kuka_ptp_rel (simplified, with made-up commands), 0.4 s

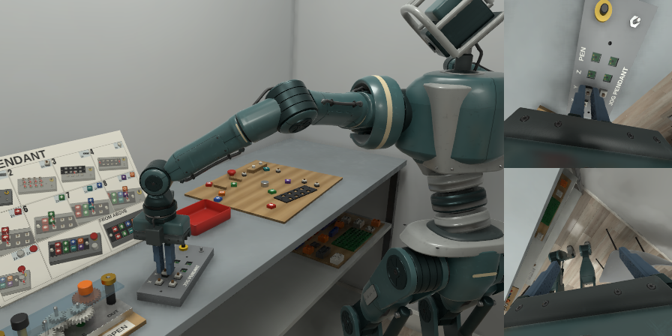R joints 74 52 -55 125 95 -114 71, 358 -212 205, 0 0 -100, 0 -100 0, 110. L joints 70 131 -117 66 -57 60 -102, -93 734 43, 0 -1 -100, -41 -91 1, 12. Torso joints 380. Base. Camera -919 695 549, 93 -17 -33, -18 -98 0

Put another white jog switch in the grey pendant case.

L: PTP_REL {A1 0.58, A2 -0.28, A3 -0.78, A4 -0.18, A5 -0.04, A6 -0.46, A7 -0.03}
L: GRIP(0.0)
